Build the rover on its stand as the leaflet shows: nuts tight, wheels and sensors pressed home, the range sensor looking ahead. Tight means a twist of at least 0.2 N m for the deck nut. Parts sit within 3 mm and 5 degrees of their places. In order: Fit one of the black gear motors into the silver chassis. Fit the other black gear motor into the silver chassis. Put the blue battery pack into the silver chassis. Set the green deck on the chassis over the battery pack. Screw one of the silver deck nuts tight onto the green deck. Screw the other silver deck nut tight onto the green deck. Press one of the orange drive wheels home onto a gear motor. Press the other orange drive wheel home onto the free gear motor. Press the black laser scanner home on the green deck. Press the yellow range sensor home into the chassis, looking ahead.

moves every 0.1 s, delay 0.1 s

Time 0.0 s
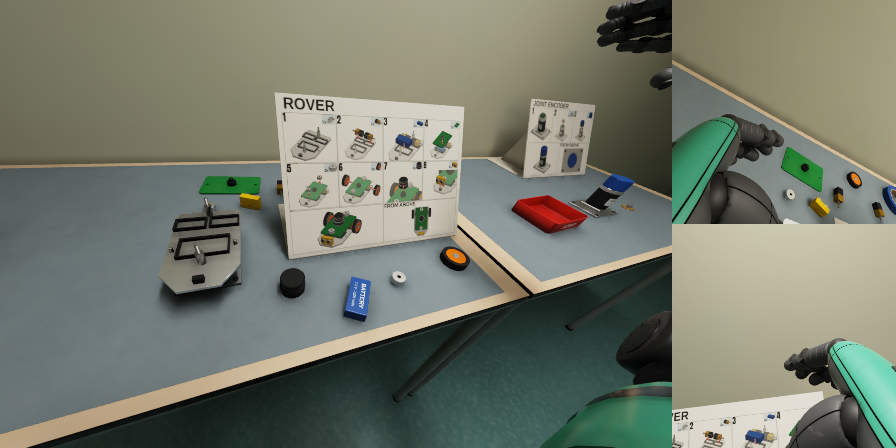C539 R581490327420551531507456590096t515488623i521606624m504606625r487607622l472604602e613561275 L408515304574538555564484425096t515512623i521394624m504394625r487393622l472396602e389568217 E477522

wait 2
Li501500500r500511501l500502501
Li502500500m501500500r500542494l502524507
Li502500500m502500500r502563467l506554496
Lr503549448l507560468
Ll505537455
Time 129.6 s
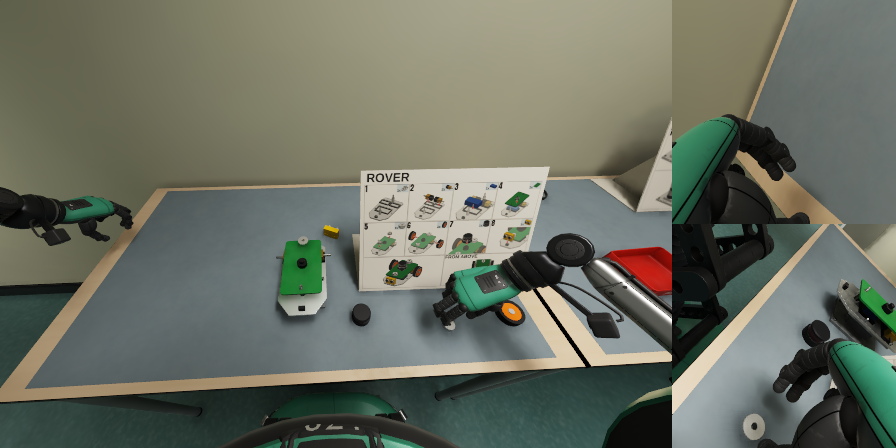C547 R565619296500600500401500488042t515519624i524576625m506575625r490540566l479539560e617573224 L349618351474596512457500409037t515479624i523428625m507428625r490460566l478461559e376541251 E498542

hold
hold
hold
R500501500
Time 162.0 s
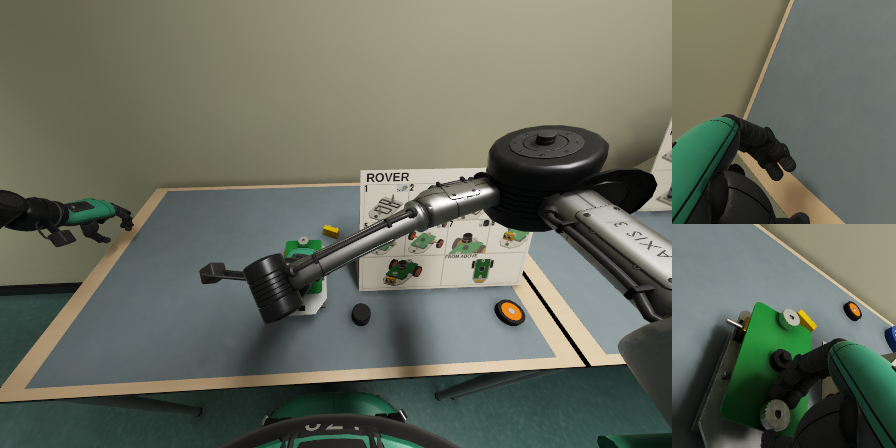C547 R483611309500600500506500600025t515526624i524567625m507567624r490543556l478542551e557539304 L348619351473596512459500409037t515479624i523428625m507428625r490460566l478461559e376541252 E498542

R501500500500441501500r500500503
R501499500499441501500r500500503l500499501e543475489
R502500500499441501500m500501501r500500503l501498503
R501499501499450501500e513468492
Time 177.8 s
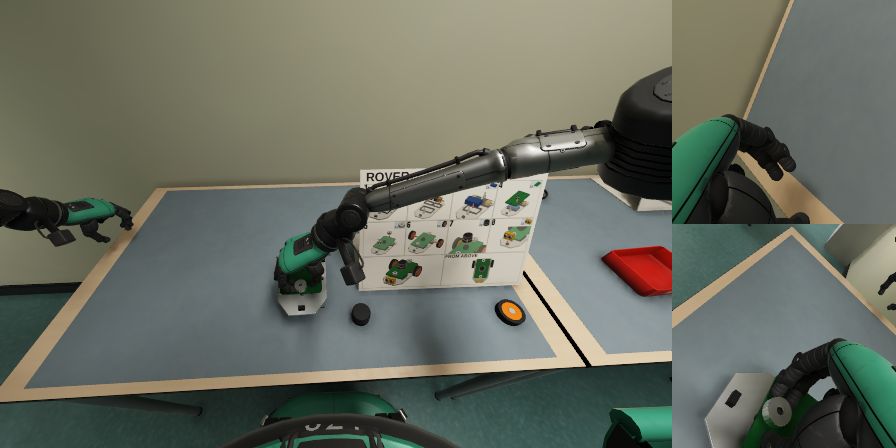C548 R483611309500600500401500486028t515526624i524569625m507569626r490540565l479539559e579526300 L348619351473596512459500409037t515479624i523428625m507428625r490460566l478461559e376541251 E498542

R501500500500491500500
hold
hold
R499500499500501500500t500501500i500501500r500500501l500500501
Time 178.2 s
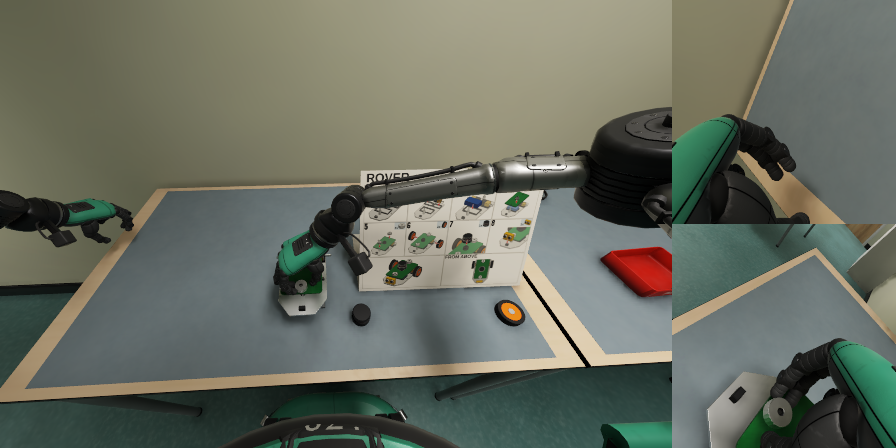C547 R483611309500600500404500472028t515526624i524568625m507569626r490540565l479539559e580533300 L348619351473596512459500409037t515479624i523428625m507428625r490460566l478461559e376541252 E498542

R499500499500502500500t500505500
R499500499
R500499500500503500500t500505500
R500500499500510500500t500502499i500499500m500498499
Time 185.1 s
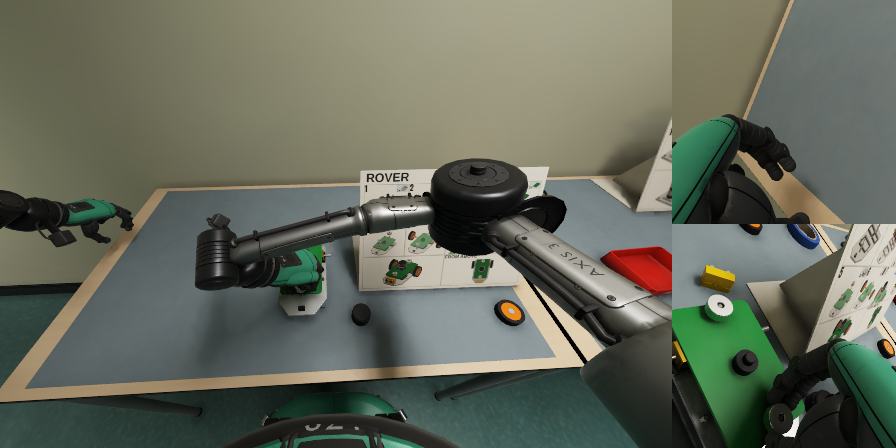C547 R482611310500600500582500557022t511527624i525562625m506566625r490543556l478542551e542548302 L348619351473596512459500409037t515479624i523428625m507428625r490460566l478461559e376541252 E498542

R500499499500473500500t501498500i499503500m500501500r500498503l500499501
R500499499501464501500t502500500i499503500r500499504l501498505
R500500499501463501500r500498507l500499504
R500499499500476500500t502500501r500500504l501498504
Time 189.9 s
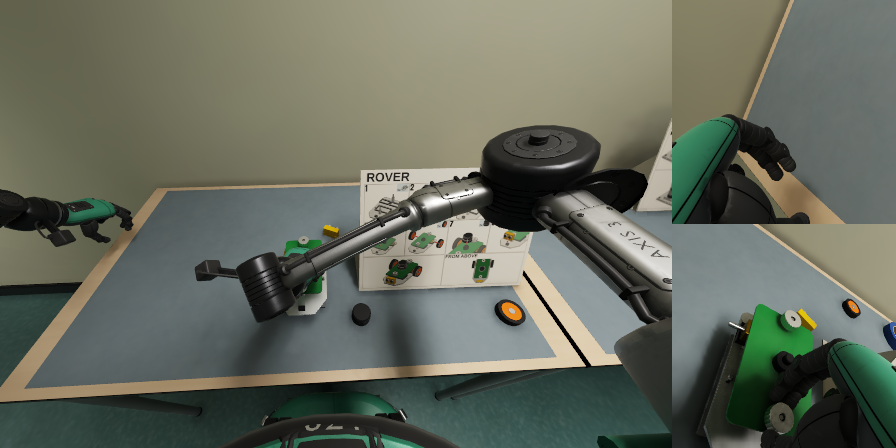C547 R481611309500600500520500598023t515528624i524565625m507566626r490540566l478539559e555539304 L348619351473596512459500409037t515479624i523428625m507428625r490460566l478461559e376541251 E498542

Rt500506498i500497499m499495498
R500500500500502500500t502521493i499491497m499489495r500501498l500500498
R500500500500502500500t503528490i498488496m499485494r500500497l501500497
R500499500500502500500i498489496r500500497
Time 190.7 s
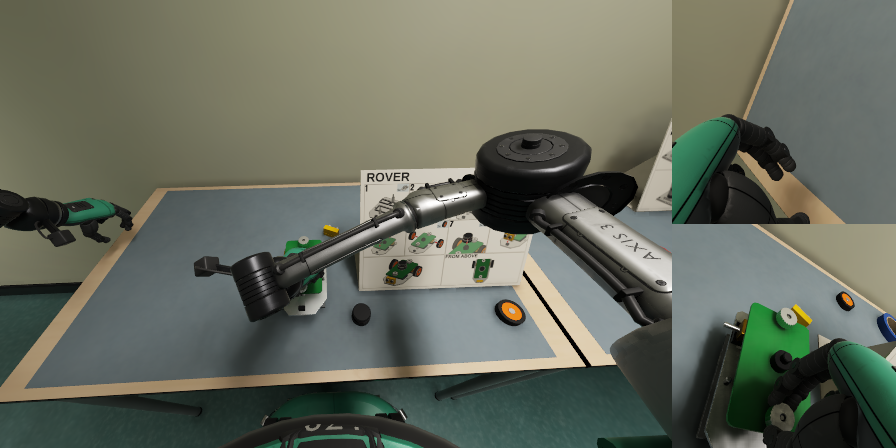C548 R481611309500600500527500596016t514531624i524560625m505564626r491540561l479540555e554541304 L348619351473596512459500409037t515479624i523428625m507428625r490460566l478461559e376541251 E498542

R502500500500521500500t505532486i497487495m500481491l500500498e486508498
R502499500500523500500t506531486i497488495r500501497l500501498
R503500499500523499500t508529488i498489496m499481492
R503500499500523499500t509527489i498490496m500483492r499501498l500501499e487505498
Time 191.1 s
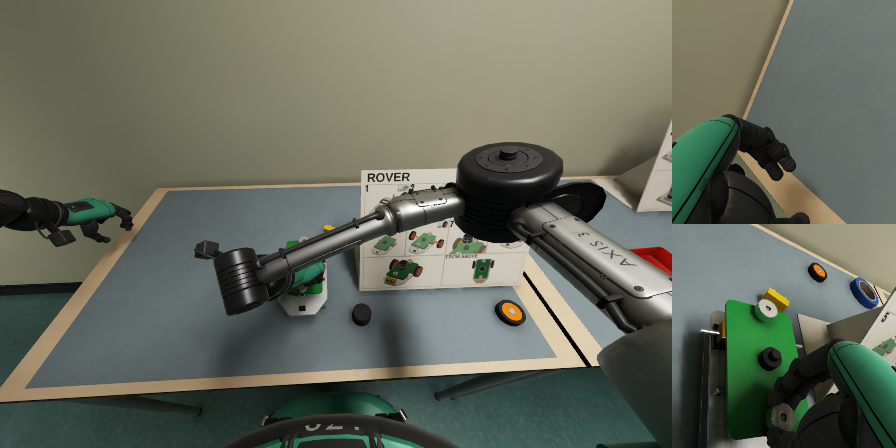C547 R481611309500600500552500585016t510531624i524559625m505565626r491540558l479540552e549544303 L348619351473596512459500409037t515479624i523428625m507428625r490460566l478461559e376541251 E498542

R503499499499523500500t510526490m500484493r499501499l500501499
R503499499499523500500t511525491i498491497
R503500498500522500500t513524491r500502499e490507497
R502500498500515500500i497492497m498485493
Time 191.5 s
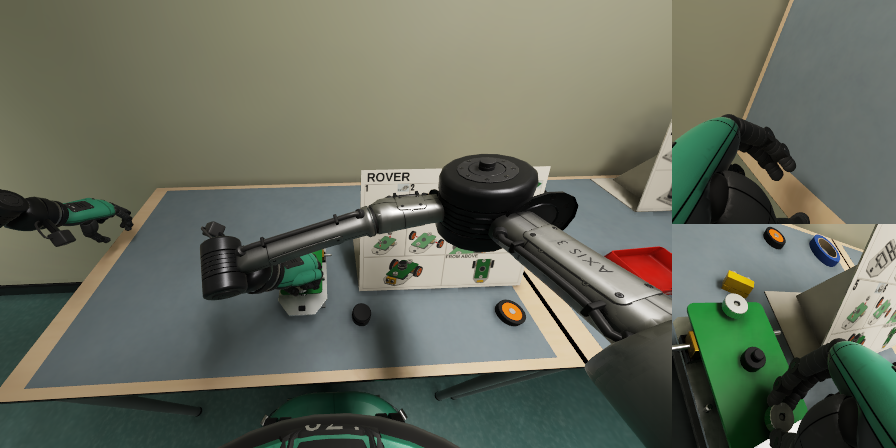C548 R482611309500600500576500565016t509531623i524559625m507564626r490542556l478541551e544547302 L348619351473596512459500409037t515479624i523428625m507428625r490460566l478461559e376541251 E498542

Rt514524492i497492497
Rt514524492
Rt508526490i498492497m499484493
Rt505521493i498493498m499487495
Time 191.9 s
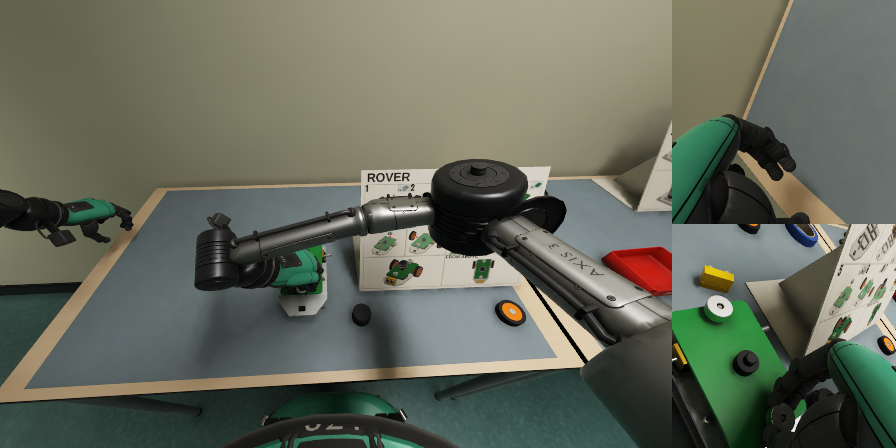C548 R482611310499600500584500555016t516531624i524559624m506565626r490543556l478542551e542548302 L348619351473596512459500409037t515479624i523428625m507428625r490460566l478461559e376541251 E498542

R502500498500500499500t501507498i499498499m500495498
R501500498500499499500t500499500i500501500m500501500
Rt501499500m500501500
R501500498499499500500t501498500i500502500m500502500
R501500499499498500500t500498500i500502500m500502500
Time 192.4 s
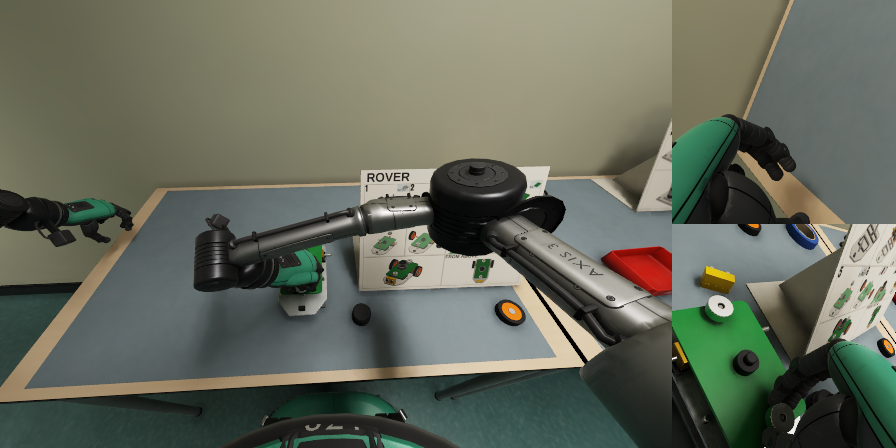C547 R481611310500600501583500556020t515529624i524561625m506567626r490543556l478542551e541548302 L348619351473596512459500409037t515479624i523428625m507428625r490460566l478461559e376541251 E498542

R501500499500496500500t500496500i500504500m500504500
R501500499500485500500t500497500m500502500
R500500499500473500500
R500499500500464501500i500502500m500499499r500499502l500499502
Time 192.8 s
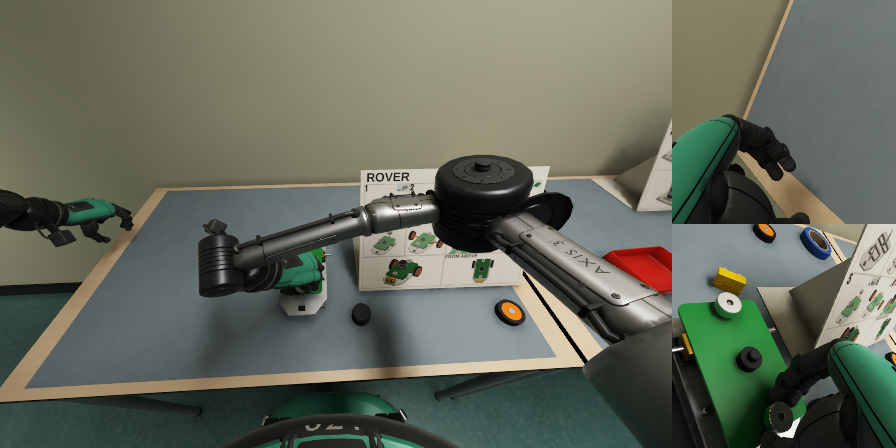C547 R482611310500600500574500567028t515525624i524565625m506570626r490543556l478542551e543547302 L348619351473596512459500409037t515479624i523428625m507428625r490460566l478461559e376541251 E498542

R500499499500464501500r500498506l501498505
R500499499500476500500i500502500r500499505l500499504
Rr500499502
R500500500500498500500r500500502l500500502
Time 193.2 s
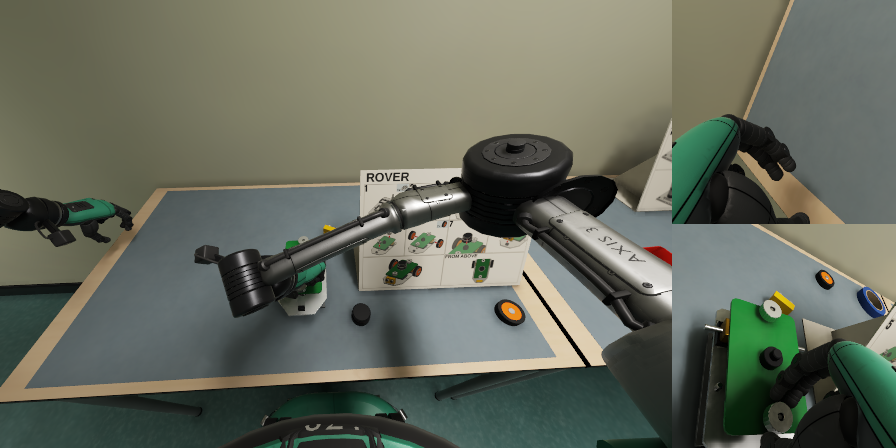C547 R481611309500600500541500591028t515525624i524567625m506569625r490541561l478540555e550542304 L348619351473596512459500409037t515479624i523428625m507428625r490460566l478461559e376541251 E498542

hold
Rt500501500r500500502
Rt500502500i500499500m500498500r500499504l501499503
R500499500500501500500t500505500i500493500m500495500
R500500500500502500500i500492500
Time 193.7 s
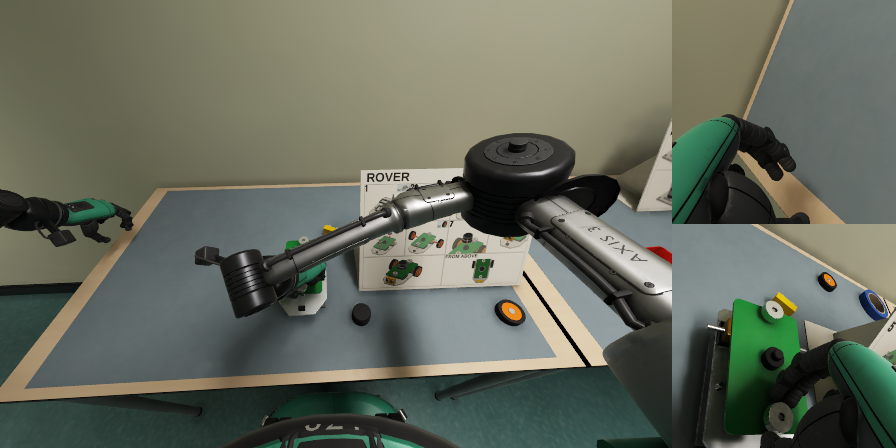C547 R481611309500600500540500591028t515526624i524568625m506568625r490541564l478539558e551541304 L348619351473596512459500409037t515479624i523428625m507428625r490460566l478461559e376541251 E498542

Rt500504500i499496500m500495500
R500500499500502500500t500501500i499501500m500499500
Rt501515496i499495498m500494497r500500499l500501499
R500500500500502500500t503528490i498487496m499488494r500500497l500500497
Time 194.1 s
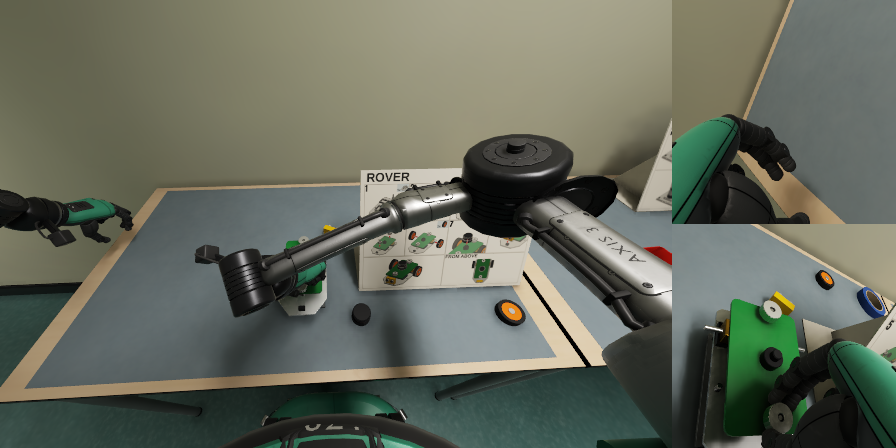C547 R482611309500600500543500590021t515528625i524563625m506565626r490540566l479539560e550542304 L348619351473596512459500409037t515479624i523428625m507428625r490460566l478461559e376541251 E498542

R500500500t503526490m499487494l501500497
R500499500500503500500t503526490i498487496m500487495r500500497l501500497
R500499500500507500500m500487495r500500497l501501497
R501500500500511500500i498486495r500500497
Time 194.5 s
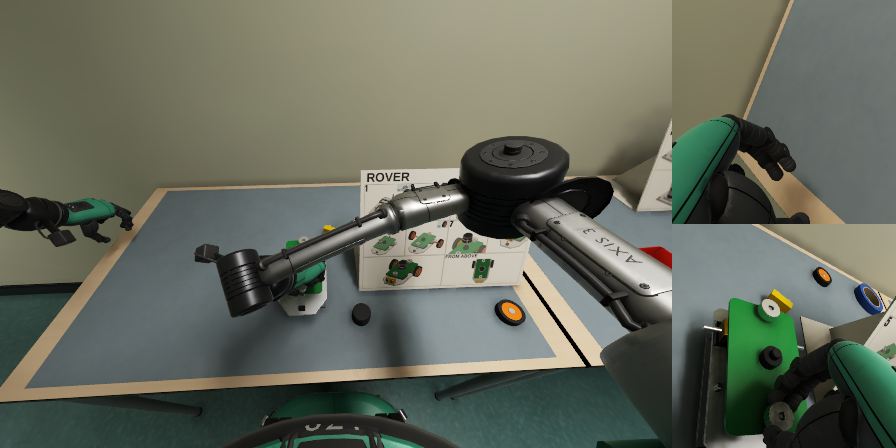C547 R481611309500600500545500589017t515531624i524562625m506564625r490540563l479539556e550542304 L348619351473596512459500409037t515479624i523428625m507428625r490460566l478461559e376541252 E498542

R501500500500515500500i497487495r500500497l500500498e492504499
R501500500500518500500t504524491i497488496r500500497l500500498
R502499499500520500500t505527489i497487495m499486494l500500498e488502498
R502499498500521500500t508530488i497486495m499484493r500501498l500501498
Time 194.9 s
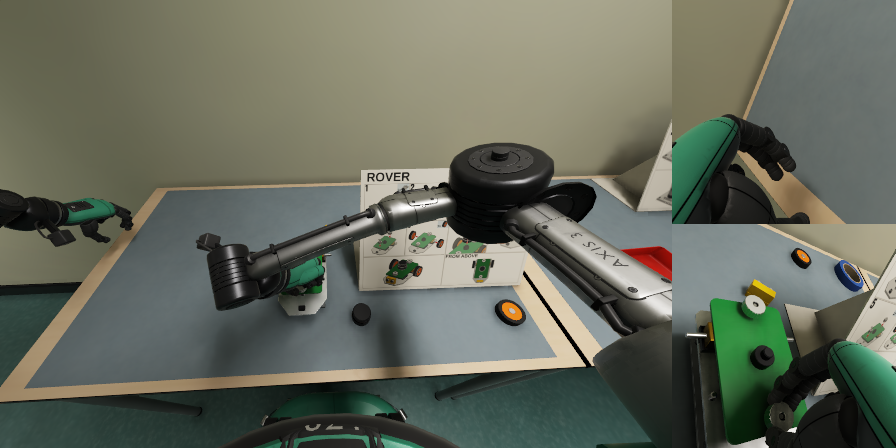C548 R482611309500600500562500579017t512531624i524561625m506564625r491540559l479540553e546544303 L348619351473596512459500409037t515479624i523428625m507428625r490460566l478461559e376541251 E498542

R502499498500521500500t509532486i497485494m499483492
R503500498500519500500l500501499
R503500497499513500500t513530488i497487495m500483493r499501499l500501499
Rt514529488i497488495m501484493
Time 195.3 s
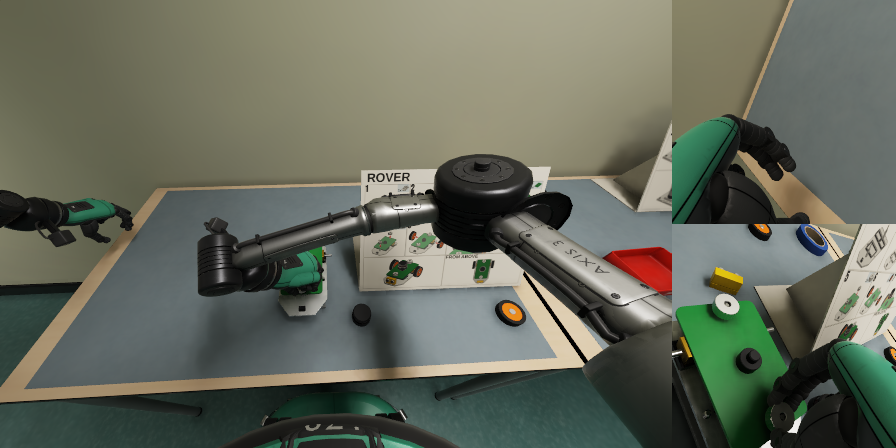C548 R482611309500600501581500558015t508531623i524559625m505564625r491541557l479541551e542547302 L348619351473596512459500409037t515479624i523428625m507428625r490460566l478461559e376541251 E498542

Rt515528489r499501499
Rt515527489m500485493r500502499
Rt511520493i497491496m499489495r500501500
R501499500500500499500t503507498i499497499m499496499
R500499501500499499500t498500500i499500500m500501500r500499500
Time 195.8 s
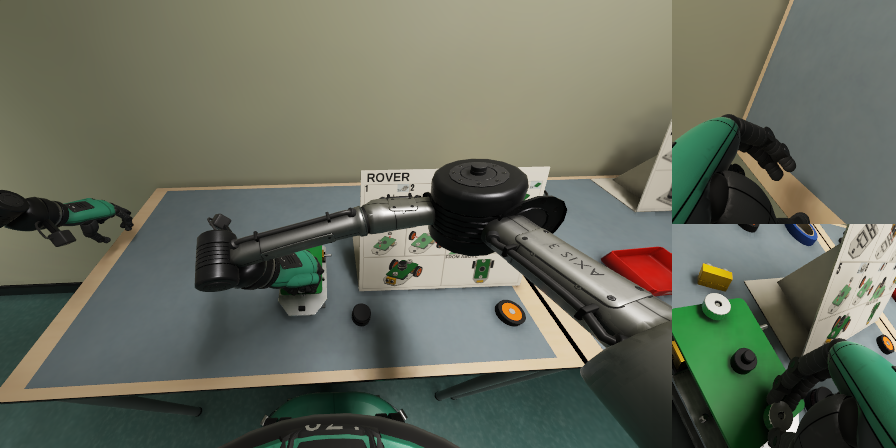C548 R482611309499600500584500555017t510531624i525561625m507564625r490543556l478542551e542548302 L348619351473596512459500409037t515479624i523428625m507428625r490460566l478461559e376541251 E498542

R500500501500499500500t499499500i500501500r500499500
R500500501500498501500t500499500i500502500m500501500
Rt501499500i500502500m500502500
R500500500500496500500t502496500i500505500m500505500r500499502l500499501
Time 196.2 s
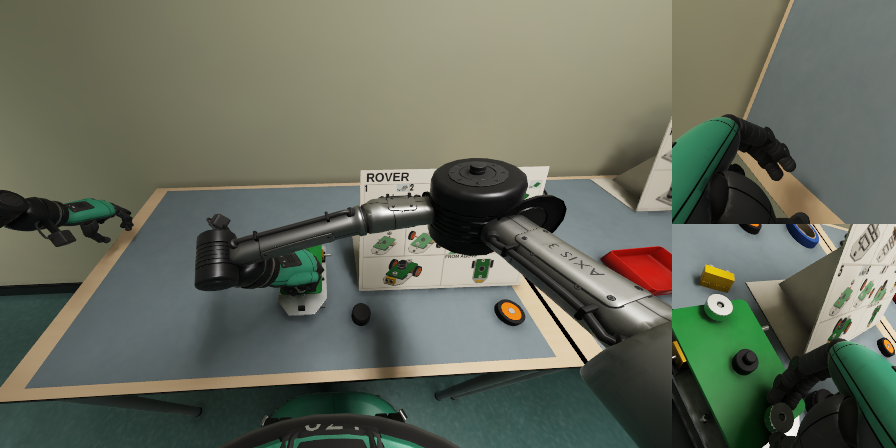C547 R481611310500600500583500556021t508528624i525562625m506566625r490542556l478542551e542548302 L348619351473596512459500409037t515479624i523428625m507428625r490460566l478461559e376541252 E498542

R499500499500485500500t505496500i499505500l500499503
R500499499500473500500t505498501m500501500r500499506l500498506
R500499499500464500500t504500501i499502501m500498500
R500499499500464500500l500500502
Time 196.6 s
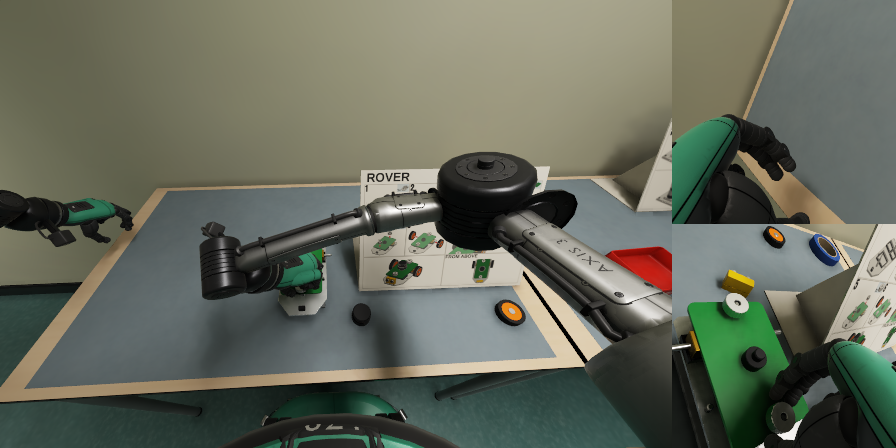C547 R481611310500600500570500572030t512524624i524567625m506570625r490540559l478540554e545545303 L348619351473596512459500409037t515479624i523428625m507428625r490460566l478461559e376541251 E498542

R500499499500476500500t502501500r500500502l501500502
Rr500500502l501499502
Rr500500502l501499503
Rr500500502l500500502
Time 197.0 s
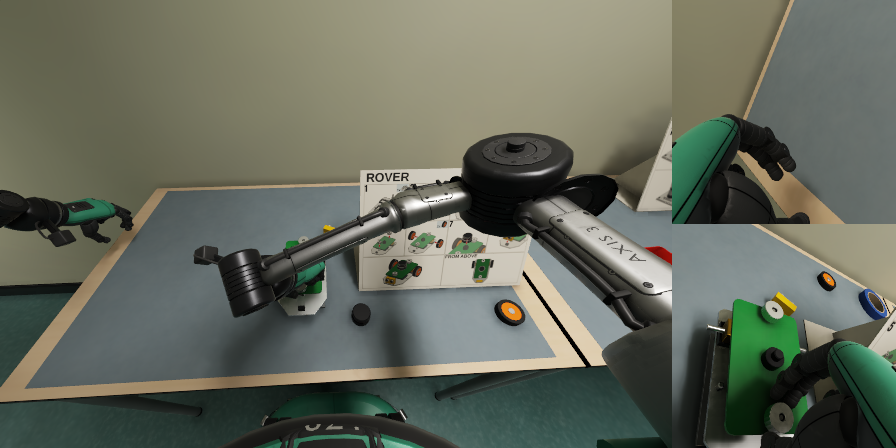C547 R481611309500600500541500591028t515525625i524568626m506568625r490540564l479539558e550541304 L348619351473596512459500409037t515479624i523428625m507428625r490460566l478461559e376541252 E498542

Rt500503500i500496500m500497500
Rt500505500i500494500m500495500r500500501
R500500500500501500500t500505500i500494500m500495500
Rt500502500i500494500m500499500
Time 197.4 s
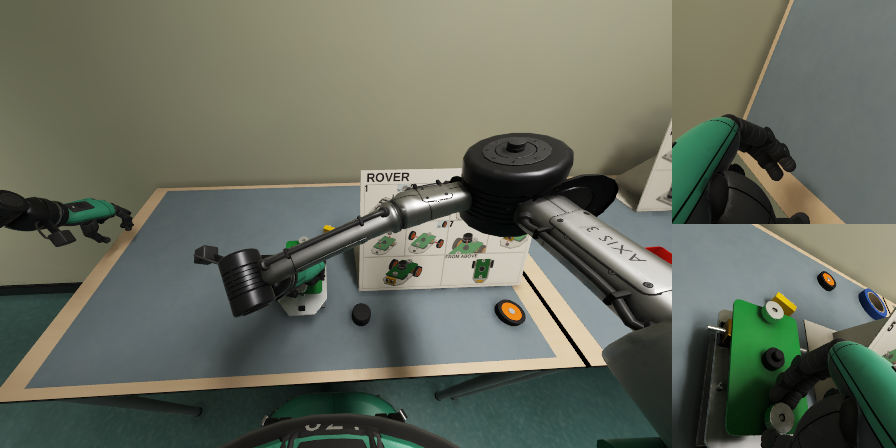C547 R481611309500600500541500591023t515528625i524565626m506566626r490540566l479539560e550541304 L348619351473596512459500409037t515479624i523428625m507428625r490460566l478461559e376541252 E498542

R500500500500502500500t501514496i499493498m500493497r500500499l500500499
Rt503528489i498488495m499486494r500500497l501500497
R500500499500502500500t503528489m499486494
R501500500500502500500t503525491r500500497l501501497
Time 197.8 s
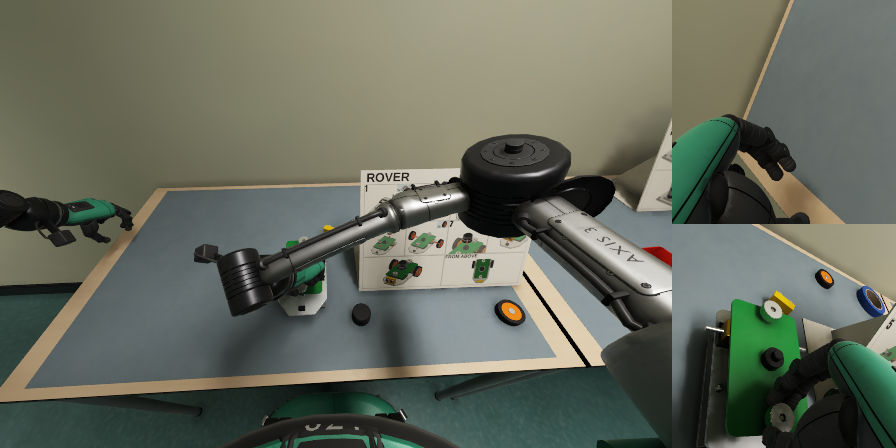C547 R481611309500600500543500590017t515531624i524560625m506565625r490540565l479539558e550542304 L348619351473596512459500409037t515479624i523428625m507428625r490460566l478461559e376541251 E498542

R501499500500503500500t503527489i497488495m499484493r500500497
R501499500500507500500t504530487i497486495m499482492r500500497l500500498
R502500500500511500500t505533486i497485495m500481492r500500497l500500498
R502499500500516500500t505532486m500482492l500500498e492505499
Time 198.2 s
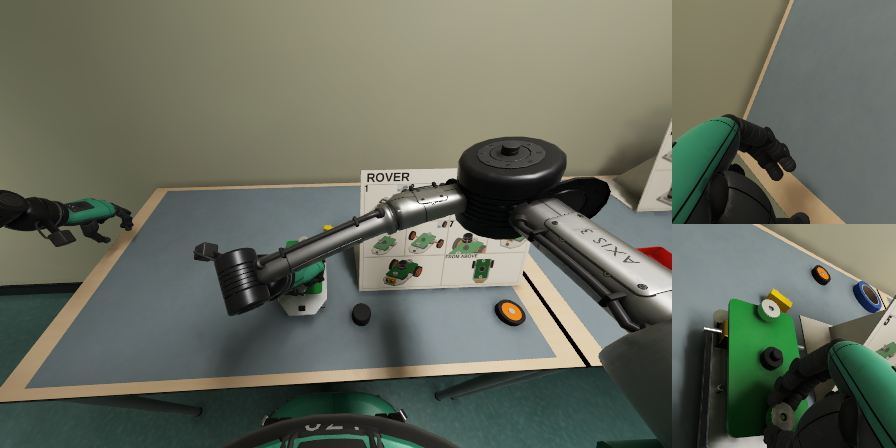C547 R481611309500600500548500588016t514531624i524560625m505565625r490540561l479540555e549543304 L348619351473596512459500409037t515479624i523428625m507428625r490460566l478461559e376541251 E498542

R502499499500519500500t506531486i497487494r500501497l500501498
R503500499500520500500t506529488i497488495m499483493l500501498e489505498
R503500498500521500500t508527490i498489496m500484494
R503499498500521499500t508526490i498490496r499501499l500501499e492514496
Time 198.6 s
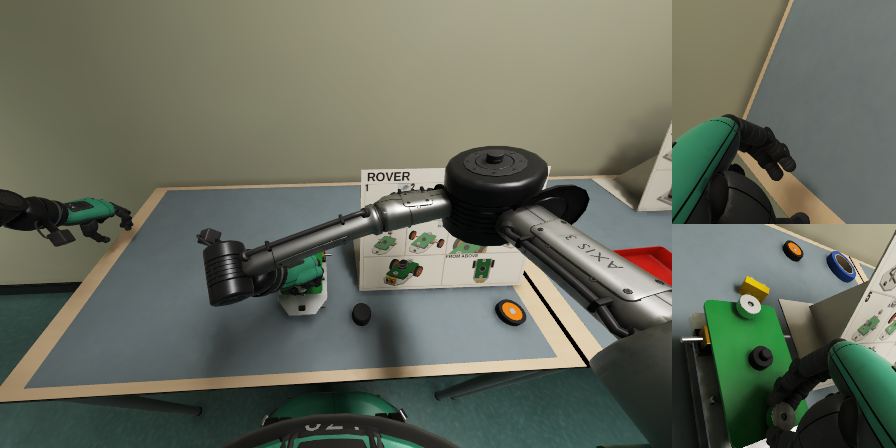C548 R481611309500600500567500574016t512531624i524560625m506565625r490541558l479540552e545545303 L348619351473596512459500409037t515479624i523428625m507428625r490460566l478461559e376541251 E498542

R504499497500520499500t505524491i498491497l500501499e492510497
R504500497500513500500t504523491i498492497m499484493r500501499e495501499
Rt504522492i498493497r500502499e498499500
R503499496t505522492i498494498m498485493
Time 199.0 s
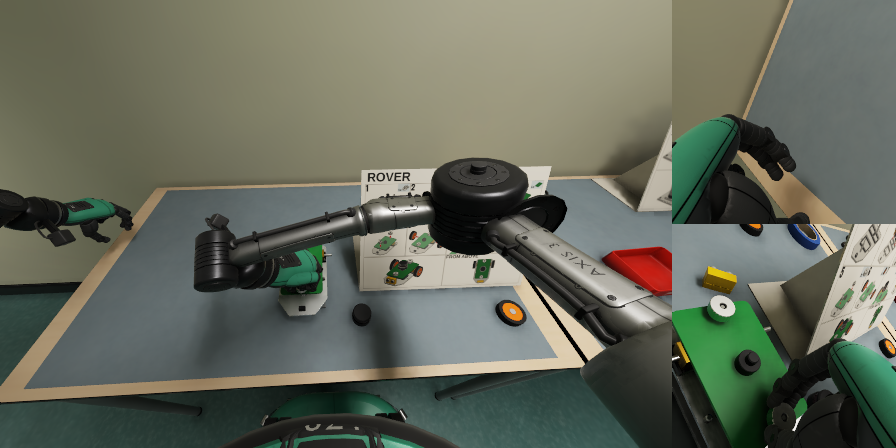C548 R481611310500600501583500555015t514532624i524558625m507566626r490542556l478542551e542547302 L348619351473596512459500409037t515479624i523428625m507428625r490460566l478461559e376541251 E498542

Rt506522492
Rt504517495i499495499m498488496
R503500497499500499500t501506499i500498499m500496499
R502500498499499499500t500499500i500500499m501500500
Rt500499500i500501500m501501500
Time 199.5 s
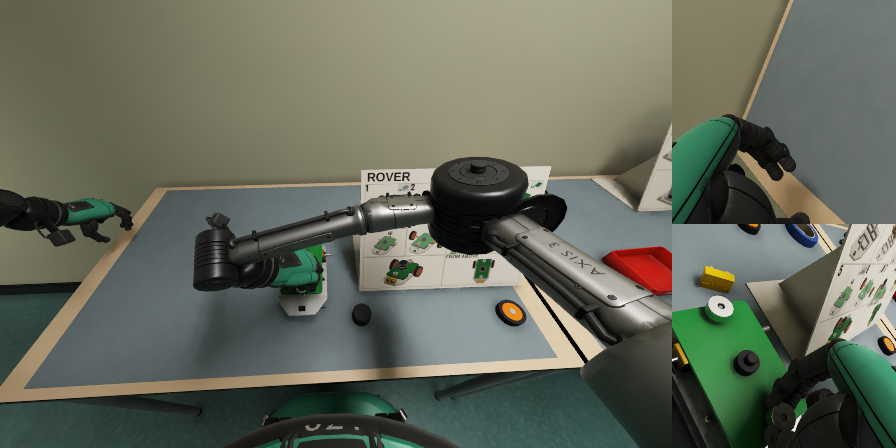C548 R481611310500600500584500555016t514531624i525558625m507566626r490543556l478542551e542547302 L348619351473596512459500409037t515479624i523428625m507428625r490460566l478461559e376541251 E498542

R501500498500499500500t500499500i499502500m501502500
R501500499500498500500t500499500i499502500m500502500
R501500499500496500500t500495500i500506500m500504500r500499501l500499501
R501500499500485500500t501495499i499507500m499502499r500498504l500500503
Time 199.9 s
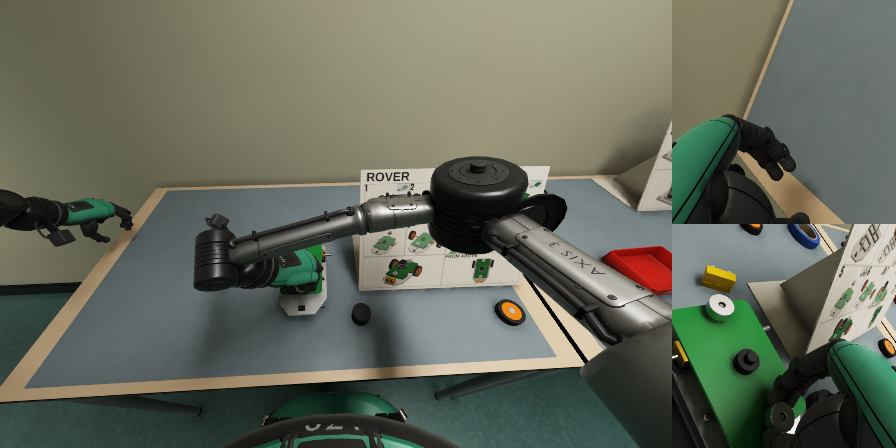C548 R481611310500600500582500557021t514528624i524561625m508568626r490543556l478542551e542547302 L348619351473596512459500409037t515479624i523428625m507428625r490460566l478461559e376541251 E498542

R500499499500473500500t501497500i499507500m499500499l500499503
R500499499500464500500t501500500i499503500m499498499r500499507l501497504
R501499499500464500500r500499505l501498504
R501500499500476500500r500499505l500500503
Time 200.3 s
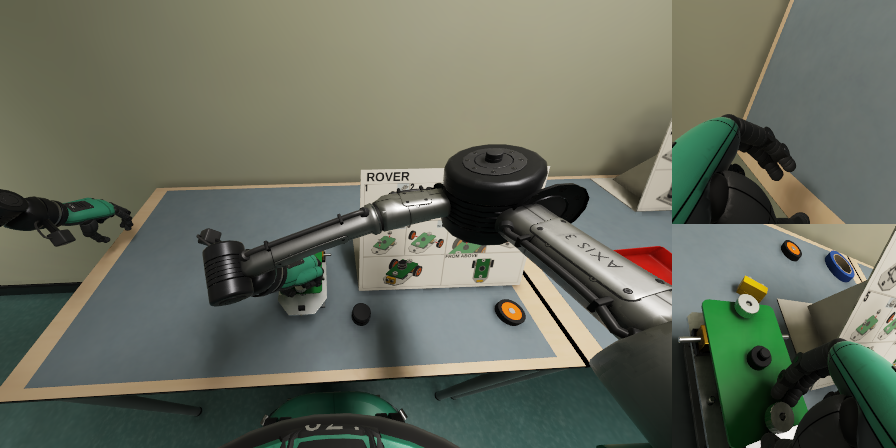C548 R481611310500600500559500580030t514524624i523569625m507569625r490541561l478540555e546543303 L348619351473596512459500409037t515479624i523428625m507428625r490460566l478461559e376541251 E498542

Rr500500502l500501503
R499500500500498501500r500500502l500500502
R499499500
hold
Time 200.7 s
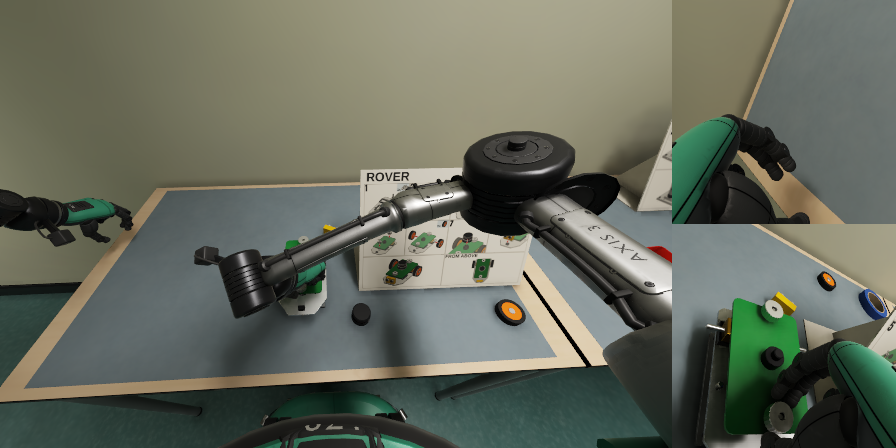C548 R481611309500600500541500591029t515525624i523569625m506568625r490540566l478539559e550541304 L348619351473596512459500409037t515479624i523428625m507428625r490460566l478461559e376541251 E498542

Rt500502500i500499500m500498500
R501500500500501500500t500505500i500493500m500496500
R501500500500502500500i500491500m500496500
R500500500500502500500t500504500i500497500m500496500
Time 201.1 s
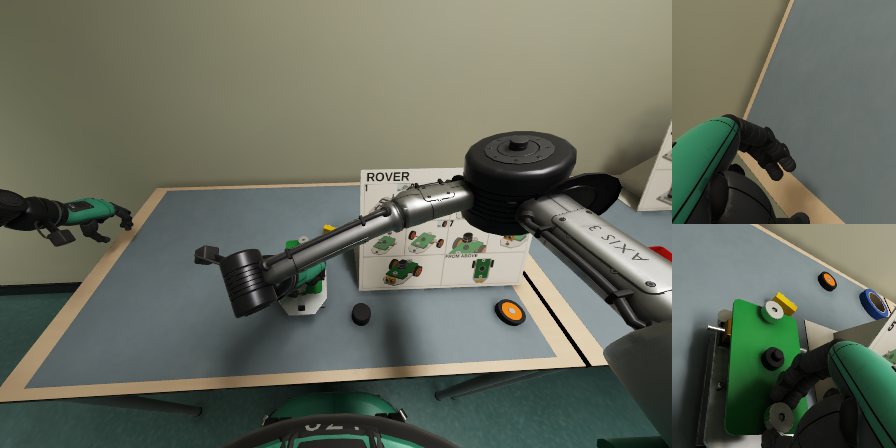C548 R481611309500600500541500591023t515528624i523565625m506566625r490540566l478539559e550541304 L348619351473596512459500409037t515479624i523428625m507428625r490460566l478461559e376541251 E498542

R500499499500502500500t501500500i500501500m499500500
Rt502514496i499495499m499494498r500500498l501500499
R500500500500502500500t503527490i498487496m499487495r500500497l501500497
Rt502526490m500487494r500500497
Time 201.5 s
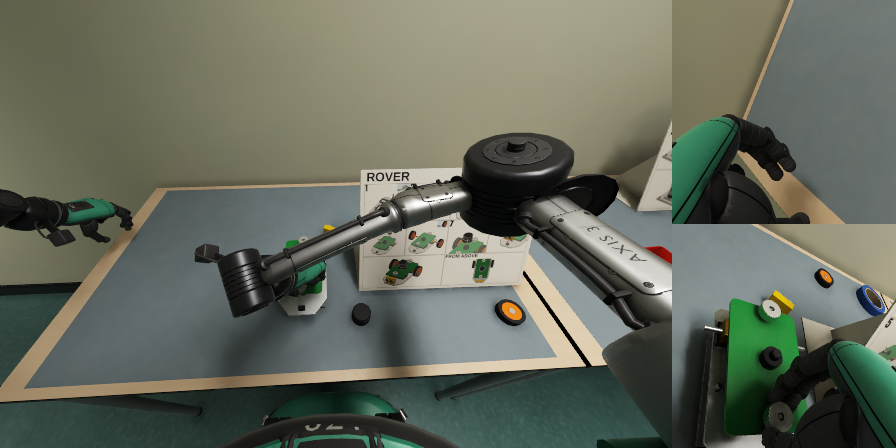C548 R481611309500600500543500590019t515530624i523563625m506565625r490540565l479539559e550541304 L348619351473596512459500409037t515479624i523428625m507428625r490460566l478461559e376541251 E498542

R500500500500502500500t502526490i498487495m500487494r500500497l501500497
R500499500500506500500r500500497
R501499500500511500500r500500497l501501498
R501500500500516500500r500500497l500500498
